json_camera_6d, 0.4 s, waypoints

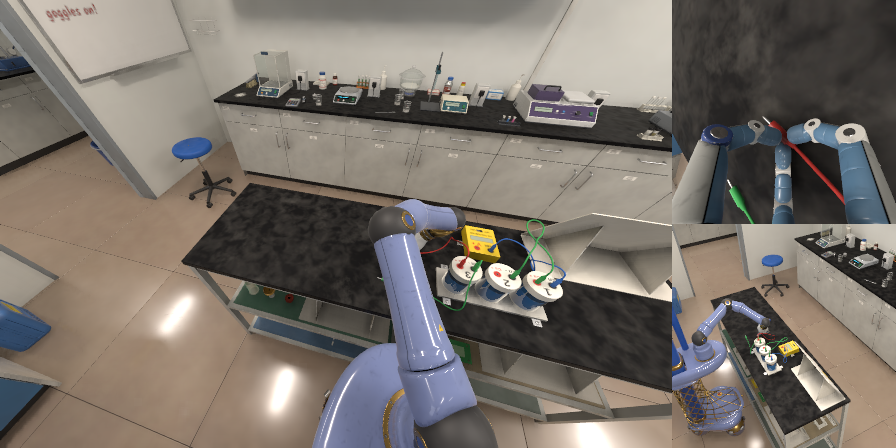R 216 97 863, -55 44 71, 79 55 27, 10, tips 0 -12 132, 12 6 133, -12 6 133. Base. Head 15 47. Camera 704, 0 -68 -73
{"arm": {"position": [0.216, 0.097, 0.863], "rotation": [0.269, -0.706, 0.655, 0.789, 0.551, 0.270], "gripper": 0.010, "thumb": [0.000, -0.012, 0.132], "index": [0.012, 0.006, 0.133], "middle": [-0.012, 0.006, 0.133]}, "base": [0.000, 0.000, 0.000], "head": [0.260, 0.821]}

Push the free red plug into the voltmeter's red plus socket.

{"arm": {"position": [0.214, 0.090, 0.855], "rotation": [0.269, -0.705, 0.656, 0.788, 0.553, 0.271], "gripper": 0.000, "thumb": [0.000, -0.009, 0.130], "index": [0.004, 0.003, 0.127], "middle": [-0.004, 0.002, 0.127]}, "base": [0.000, 0.000, 0.000], "head": [0.259, 0.821]}
